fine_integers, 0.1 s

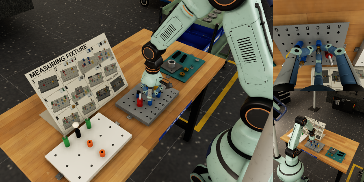R 397 10 918, 0 0 -100, 53 85 0, 13, tips 0 -14 146, 13 7 146, -12 7 146. Base. Camera 4 610 1619, 45 -57 -69, -78 -63 1
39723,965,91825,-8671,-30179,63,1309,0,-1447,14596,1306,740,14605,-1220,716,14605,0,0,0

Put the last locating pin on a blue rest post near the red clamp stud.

39724,965,91318,-8670,-30180,64,19,0,-736,14264,279,192,14069,-215,156,14069,-5,7,2
